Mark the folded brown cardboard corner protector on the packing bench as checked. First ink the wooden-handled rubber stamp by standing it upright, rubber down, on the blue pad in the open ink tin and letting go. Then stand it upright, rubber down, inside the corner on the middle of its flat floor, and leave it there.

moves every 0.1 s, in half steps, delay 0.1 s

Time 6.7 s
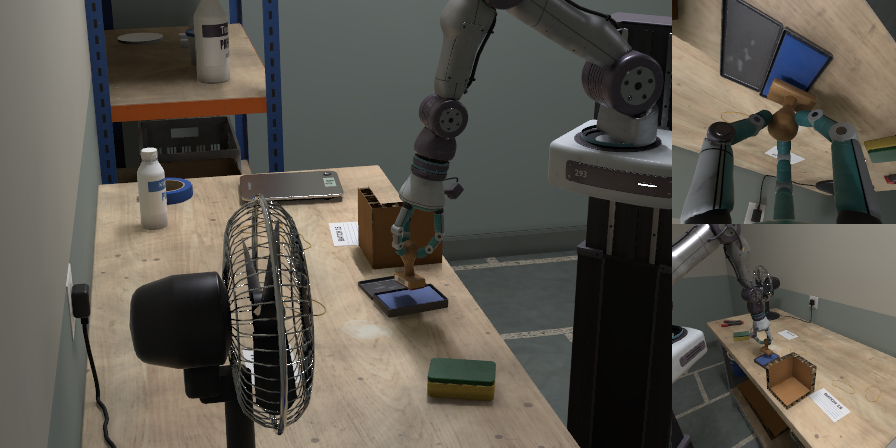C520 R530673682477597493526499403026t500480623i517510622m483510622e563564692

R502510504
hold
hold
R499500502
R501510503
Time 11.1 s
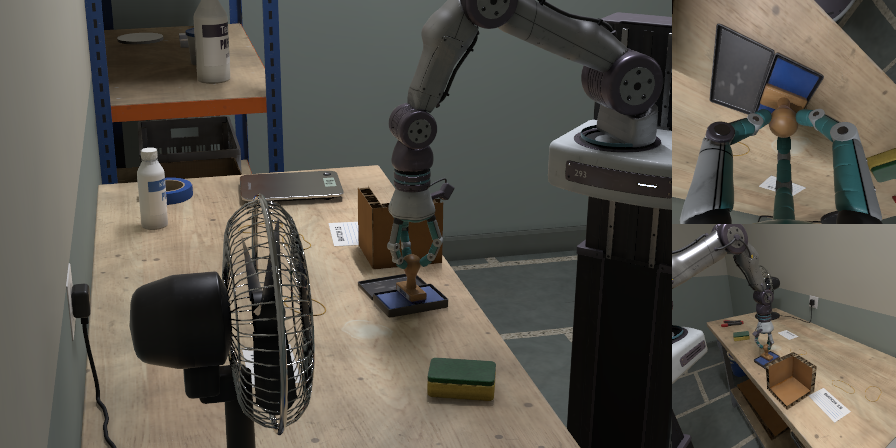C520 R531677683500600500525500403025t500480622i517510622m484509622e558571691

R499414516t500506498i493496497m507496497
R501404532501498498500i496498499
R504406545501496498500t500497503i504503504m493504504
R502420568500496500500t500496502i504502503m496502503
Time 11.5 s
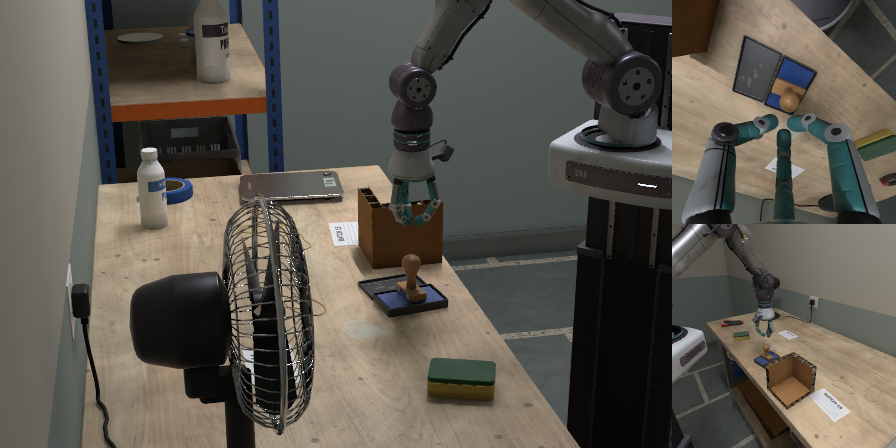C520 R531660688500600500526500403009t500486620i509505619m492504619e566560695

R499436587500494500500t500495503i506503504m494504504
R498460603501494498500t500499501m496502502
R500480612501494498500i502501501
R501494614501494498500
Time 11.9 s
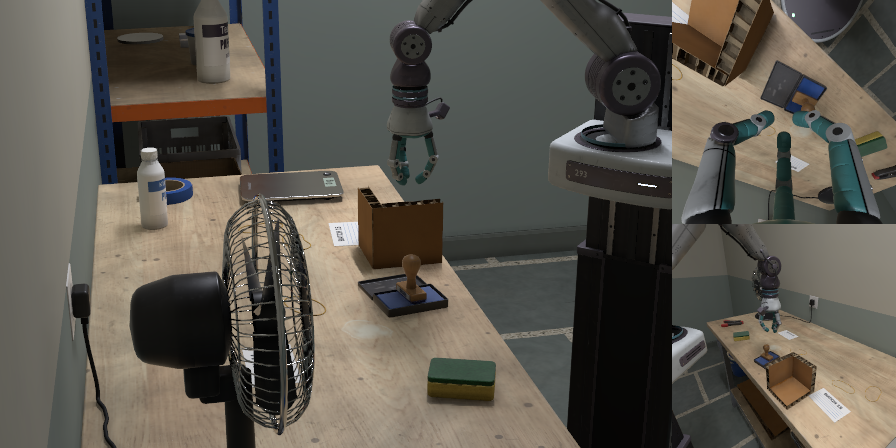C520 R531648706500600500529500404021t500482623i515509623m486508623e572552706

R501500614500494500500
R499502613500494500500
R499502609500494500500
R499506594500494500500
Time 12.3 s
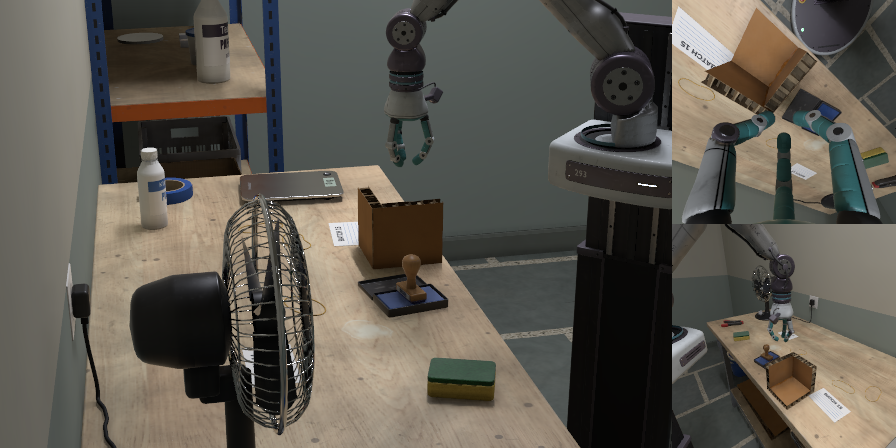C520 R530647729500600500533500406022t500483623i515509623m485509623e573553718

R499512575500494500500
R500516545
R501516517
R501510503
